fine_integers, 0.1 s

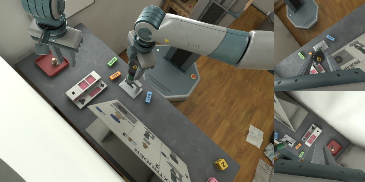R 755 -301 977, 0 0 -100, 41 -91 0, 34. L 600 -107 942, 0 0 -100, 51 86 0, 55. Camera 919 11 1543, -39 -8 -92, -59 78 18
75516,-30080,97748,-30720,-6530,19,3357,59972,-10651,94210,8308,30295,7,5507

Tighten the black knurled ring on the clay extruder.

75522,-30080,97759,-30726,-6532,19,3357,59968,-10637,94197,-401,31425,37,5507
